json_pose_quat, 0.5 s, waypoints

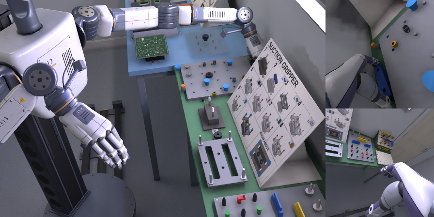R 478 -262 1129, 0 0 -100, 100 0 0, 96, tips 15 -12 123, 21 106 124, 4 106 125, -13 107 122, -28 104 102. L 617 612 837, 16 16 -97, -68 73 1, 96, tips 15 11 123, 23 -104 125, 6 -106 125, -10 -40 66, -21 -39 59. Base. Camera 934 -709 1754, -40 65 -64, 89 45 -10
{"right": {"position": [0.478, -0.262, 1.129], "rotation": [0.000, 0.707, 0.707, 0.000], "gripper": 0.096, "thumb": [0.015, -0.012, 0.123], "index": [0.021, 0.106, 0.124], "middle": [0.004, 0.106, 0.125], "ring": [-0.013, 0.107, 0.122], "little": [-0.028, 0.104, 0.102]}, "left": {"position": [0.617, 0.612, 0.837], "rotation": [0.104, -0.362, 0.925, 0.044], "gripper": 0.096, "thumb": [0.015, 0.011, 0.123], "index": [0.023, -0.104, 0.125], "middle": [0.006, -0.106, 0.125], "ring": [-0.010, -0.040, 0.066], "little": [-0.021, -0.039, 0.059]}, "base": [0.000, 0.000, 0.000]}

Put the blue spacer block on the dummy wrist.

{"left": {"position": [0.618, 0.612, 0.836], "gripper": 0.072, "thumb": [0.016, -0.009, 0.126], "index": [0.023, -0.091, 0.126], "middle": [0.006, -0.091, 0.125], "ring": [-0.010, -0.040, 0.065]}}
